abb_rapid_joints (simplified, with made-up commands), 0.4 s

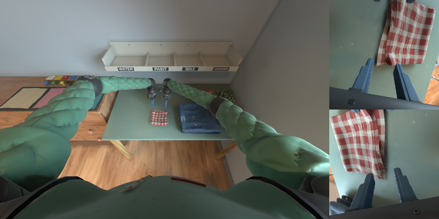R joints 57 12 -75 53 86 -98 -54, 810 -6 814, -55 10 -83, 83 9 -54, 35. L joints 72 19 -110 58 115 -83 -61, 809 105 815, -55 -11 -83, -83 10 54, 35. Torso joints 869. Base. Head 0 52. Camera 146 2 1620, 61 0 -79, 0 -100 0
T_ROB_R: MoveAbsJ [57.1,11.7,-75.4,52.8,85.6,-97.8,-54.5], v10, fine, tool0;
T_ROB_R: g_MoveTo 34.9;
T_ROB_L: MoveAbsJ [72.5,19.1,-109.5,57.7,115.0,-82.6,-60.6], v10, fine, tool0;
T_ROB_L: g_MoveTo 35.1;
Set_torso [868.7];
Set_base [0.0,0.0,0.0];
Set_head [0.0,51.9];

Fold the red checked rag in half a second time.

T_ROB_R: MoveAbsJ [57.6,18.3,-75.5,69.4,79.0,-91.2,-46.3], v200, fine, tool0;
T_ROB_R: g_MoveTo 39.4;
T_ROB_L: MoveAbsJ [77.4,25.6,-110.5,73.7,105.8,-71.2,-51.2], v200, fine, tool0;
T_ROB_L: g_MoveTo 39.6;
